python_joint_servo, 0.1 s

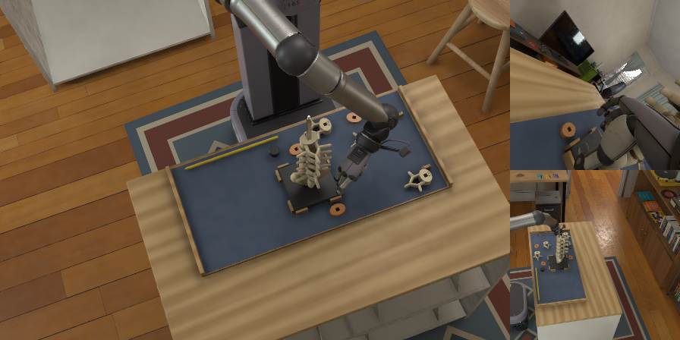R joints 98 -10 36 72 79 86 -34, 549 -43 870, 19 -31 -93, 45 -82 36, 35, tips 12 7 93, 13 72 94, 5 37 62, -8 34 55. Torso joints 808. Base. Camera 1181 -386 2475, -43 8 -90, 33 94 -7
arm.servo_j([1.719, -0.174, 0.636, 1.263, 1.372, 1.503, -0.596])
arm.gripper.move(0.035)
arm.move_thumb(0.012, 0.007, 0.093)
arm.move_index(0.013, 0.072, 0.094)
arm.move_middle(0.005, 0.037, 0.062)
arm.move_ring(-0.008, 0.034, 0.055)
torso.move(0.808)
base.move(0.000, 0.000, 0.000)

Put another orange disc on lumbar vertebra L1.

arm.servo_j([1.688, -0.162, 0.603, 1.234, 1.342, 1.471, -0.622])
arm.move_middle(0.005, 0.036, 0.061)
